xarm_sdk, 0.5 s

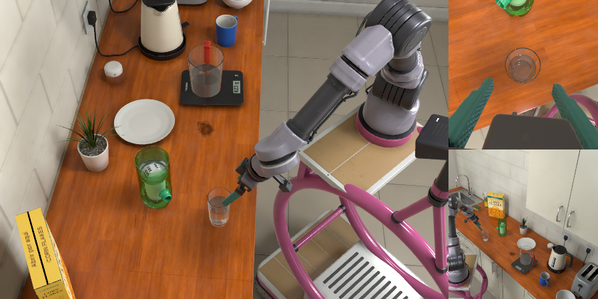R 297 476 186, 40 15 -91, 34 -94 0, 80. Camera -321 1084 1440, 46 -42 -78, -66 -75 2
arm.set_servo_cartesian([297.2, 475.6, 186.1, 180.0, -25.1, 20.2])
arm.set_gripper_position(848)

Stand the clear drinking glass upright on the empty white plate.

arm.set_servo_cartesian([306.7, 480.0, 162.6, 180.0, -25.1, 20.2])
